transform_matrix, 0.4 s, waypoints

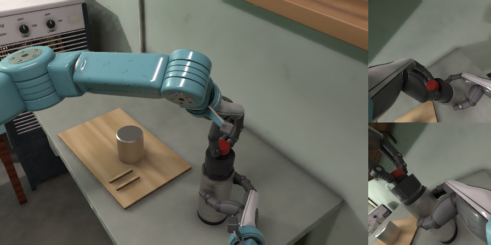R 622 47 105, 1 98 -17, 100 -1 1, 64, tips 15 9 124, 21 88 126, 4 88 125. L 624 51 220, 1 0 -100, -99 -14 -1, 26, tips 16 -25 124, 21 -66 125, 3 -66 125. Camera 217 -274 673, 54 58 -61, 75 -65 4
right matrix: -0.004 1.000 0.012 0.622 0.174 -0.011 0.985 0.047 0.985 0.006 -0.174 0.105; gripper: 0.064; thumb: 0.015 0.009 0.124; index: 0.021 0.088 0.126; middle: 0.004 0.088 0.125
left matrix: 0.136 -0.991 0.008 0.624 -0.991 -0.136 -0.001 0.051 0.002 -0.008 -1.000 0.220; gripper: 0.026; thumb: 0.016 -0.025 0.124; index: 0.021 -0.066 0.125; middle: 0.003 -0.066 0.125

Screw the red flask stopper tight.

right matrix: -0.004 1.000 0.011 0.621 0.174 -0.010 0.985 0.048 0.985 0.006 -0.174 0.104; gripper: 0.050; thumb: 0.018 0.046 0.116; index: 0.020 0.064 0.123; middle: 0.005 0.074 0.123
left matrix: -0.036 -0.999 0.000 0.625 -0.999 0.036 0.000 0.050 0.000 0.000 -1.000 0.218; gripper: 0.012; thumb: 0.016 -0.046 0.118; index: 0.021 -0.053 0.121; middle: 0.004 -0.059 0.123
